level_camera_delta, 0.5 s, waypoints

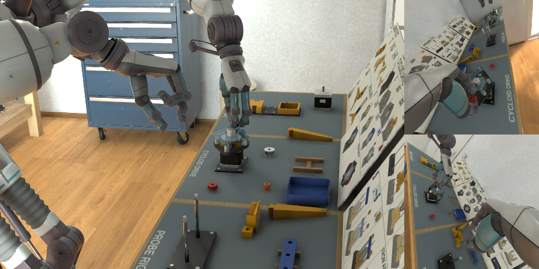R -81 433 1179, 29 95 -13, 85 -20 48, 11, tips 22 36 153, 23 81 155, 9 54 92. L 67 577 1547, -1 100 0, -34 0 94, 27, tips 21 -34 153, 34 -81 155, 9 -82 155. Base. Camera 691, -1 37 93, 100 4 0

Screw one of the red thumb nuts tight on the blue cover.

R500500500500500500501t500499500i500500500m499500500 L499499501501474500499t500500500i500501500m500500500
